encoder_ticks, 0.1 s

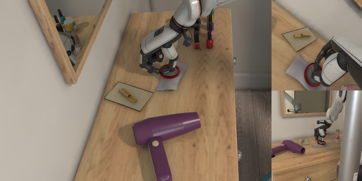R joints 27 16 103 21 35 -56, 650 -213 920, -1 0 -100, 100 -2 -1, 0, tips 25 55 155, 27 77 156, 9 64 89, -15 61 80, -31 60 72. Torso joints 427. Camera 456 592 1664, 25 -67 -70, -97 -18 -17
2352,2227,3222,2286,2452,1405,0,25,55,155,27,77,156,9,64,89,-15,61,80,-31,60,72,427

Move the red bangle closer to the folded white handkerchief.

2353,2231,3238,2316,2427,1385,0,26,60,152,28,72,154,9,64,89,-14,62,79,-31,60,72,427
